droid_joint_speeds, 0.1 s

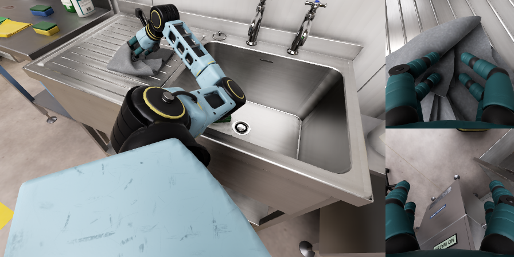R joints 144 54 -126 110 -59 91 136, 418 -242 1033, 0 0 -100, 0 100 0, 112, tips 19 -66 131, 19 66 131, -19 66 131, -19 -66 131. L joints 56 22 80 99 110 70 -89, 105 769 935, -41 60 -69, 88 45 -13, 30, tips 18 23 131, 19 -23 131, -19 -23 131, -19 23 131. Torso joints 611. Camera 78 70 1302, 20 56 -80, 94 -34 0

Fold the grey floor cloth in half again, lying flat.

[0.00, 0.00, 0.00, 0.00, 0.00, 0.00, 0.00, 0.00, 0.000, 0.000, 0.000, 0.000, 0.000, 0.000, 0.000, 0.000, 0.000, 0.000, 0.000, 0.000, 0.00, 0.00, 0.00, 0.00, 0.00, 0.00, 0.00, 0.73, 0.000, 0.000, 0.000, 0.000, 0.000, 0.000, 0.000, 0.000, 0.000, 0.000, 0.000, 0.000, 0.000]
